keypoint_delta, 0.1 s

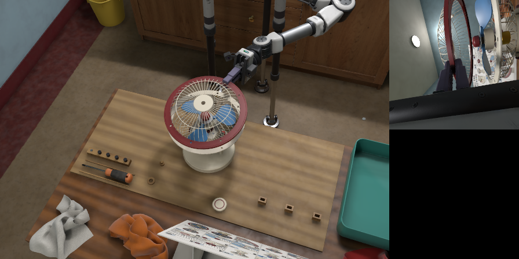R 18 1028 872, -58 -16 -80, -9 99 -13, 8. Base. Camera 1297, -7 83 56, 100 8 0

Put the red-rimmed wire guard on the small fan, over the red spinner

R494517501500505499501491501 B500500500
